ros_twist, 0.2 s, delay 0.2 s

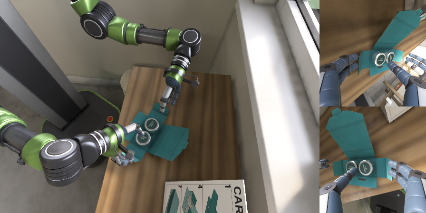R 579 4 827, 27 33 -90, 12 -94 -31, 69, tips 0 -44 146, 12 42 146, -12 43 146. L 577 196 820, 11 -55 -83, 10 -82 56, 68, tips 0 43 145, 12 -42 147, -12 -42 147. Base. Camera 734 -75 1380, -27 39 -88, 82 58 0

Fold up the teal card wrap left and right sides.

right_twist: {linear: {x: 0.004, y: -0.018, z: -0.052}, angular: {x: 0.24, y: 0.36, z: 0.11}}
right_gripper: {position: 0.070}
right_thumb: {thumb_x: 0.000, thumb_y: 0.000, thumb_z: 0.000}
right_index: {index_x: 0.000, index_y: 0.000, index_z: 0.000}
right_middle: {middle_x: 0.000, middle_y: 0.000, middle_z: 0.000}
left_twist: {linear: {x: -0.001, y: 0.001, z: -0.006}, angular: {x: 0.00, y: 0.01, z: -0.01}}
left_gripper: {position: 0.068}
left_thumb: {thumb_x: 0.000, thumb_y: 0.000, thumb_z: 0.000}
left_index: {index_x: 0.000, index_y: 0.000, index_z: 0.000}
left_middle: {middle_x: 0.000, middle_y: 0.000, middle_z: 0.000}
cmd_vel: {linear: {x: 0.000, y: 0.000}, angular: {z: 0.00}}
